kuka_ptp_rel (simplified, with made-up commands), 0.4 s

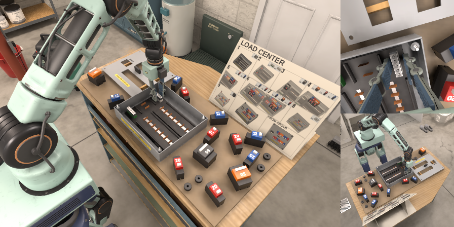R joints -7 49 18 96 -22 38 -53, 526 173 46, 0 -1 -100, 100 -1 0, 27. Torso joints 426. Base. Camera 80 -432 774, 43 50 -75, 75 -66 -1

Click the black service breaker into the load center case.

PTP_REL {A1 0.14, A2 -0.58, A3 0.22, A4 0.15, A5 0.17, A6 0.45, A7 -0.09}
